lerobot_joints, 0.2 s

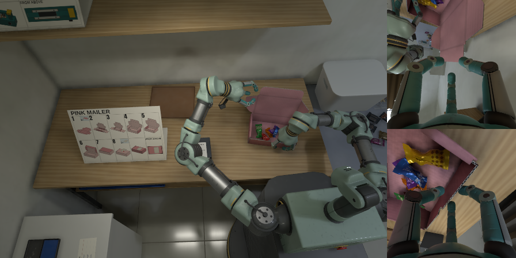R joints 81 16 -72 115 -142 128 66, 411 -2 50, 6 9 -99, -96 28 -3, 32, tips 0 -24 146, 21 12 147, -21 12 147. L joints 87 43 -53 83 -91 94 66, 569 139 279, 16 -82 -55, 70 48 -52, 34, tips 0 25 147, 22 -13 147, -22 -13 147. Torso joints 248. Base. Camera -106 439 1192, 50 -2 -86, -11 -99 -4
{"right_j1.pos": 80.6, "right_j2.pos": 16.4, "right_j3.pos": -72.1, "right_j4.pos": 115.2, "right_j5.pos": -142.3, "right_j6.pos": 128.5, "right_j7.pos": 66.4, "right_grip.pos": 23, "right_thumb_x.pos": 0.0, "right_thumb_y.pos": -24.3, "right_thumb_z.pos": 146.2, "right_index_x.pos": 21.0, "right_index_y.pos": 11.6, "right_index_z.pos": 146.6, "right_middle_x.pos": -20.7, "right_middle_y.pos": 11.8, "right_middle_z.pos": 146.5, "left_j1.pos": 87.0, "left_j2.pos": 42.8, "left_j3.pos": -52.5, "left_j4.pos": 83.2, "left_j5.pos": -91.1, "left_j6.pos": 93.9, "left_j7.pos": 66.1, "left_grip.pos": 24, "left_thumb_x.pos": 0.0, "left_thumb_y.pos": 25.2, "left_thumb_z.pos": 146.8, "left_index_x.pos": 21.8, "left_index_y.pos": -12.5, "left_index_z.pos": 146.6, "left_middle_x.pos": -22.0, "left_middle_y.pos": -12.6, "left_middle_z.pos": 146.7, "t1.pos": 247.9, "forward.pos": 0.0, "left.pos": 0.0, "turn_left.pos": 0.0}

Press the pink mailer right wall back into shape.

{"right_j1.pos": 81.0, "right_j2.pos": 16.6, "right_j3.pos": -72.6, "right_j4.pos": 114.4, "right_j5.pos": -142.2, "right_j6.pos": 128.3, "right_j7.pos": 65.5, "right_grip.pos": 17, "right_thumb_x.pos": 0.0, "right_thumb_y.pos": -20.3, "right_thumb_z.pos": 146.2, "right_index_x.pos": 17.0, "right_index_y.pos": 9.6, "right_index_z.pos": 146.6, "right_middle_x.pos": -16.7, "right_middle_y.pos": 9.9, "right_middle_z.pos": 146.5, "left_j1.pos": 87.0, "left_j2.pos": 42.8, "left_j3.pos": -52.5, "left_j4.pos": 83.2, "left_j5.pos": -91.1, "left_j6.pos": 93.9, "left_j7.pos": 66.1, "left_grip.pos": 24, "left_thumb_x.pos": 0.0, "left_thumb_y.pos": 25.2, "left_thumb_z.pos": 146.9, "left_index_x.pos": 21.5, "left_index_y.pos": -12.9, "left_index_z.pos": 146.8, "left_middle_x.pos": -22.4, "left_middle_y.pos": -12.7, "left_middle_z.pos": 146.8, "t1.pos": 247.9, "forward.pos": 0.0, "left.pos": 0.1, "turn_left.pos": 0.0}
